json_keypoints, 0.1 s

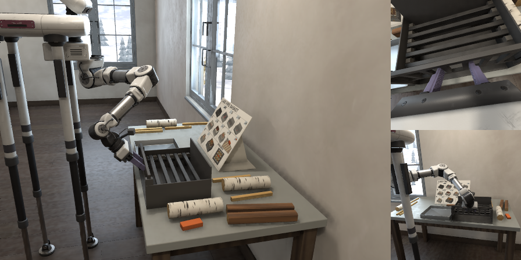R 438 -500 871, 71 0 -70, 0 -100 0, 59. Base. Camera 348 -1700 1424, 24 92 -32, 97 -25 2
{"arm": {"points": [353.0, -500.3, 955.0, 438.2, -461.1, 870.5, 438.4, -539.8, 870.8]}, "base": [0.0, 0.0, 0.000]}

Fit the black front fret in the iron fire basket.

{"arm": {"points": [353.8, -500.2, 955.8, 438.2, -452.1, 870.5, 438.5, -548.8, 871.0]}, "base": [0.1, 0.0, 0.000]}
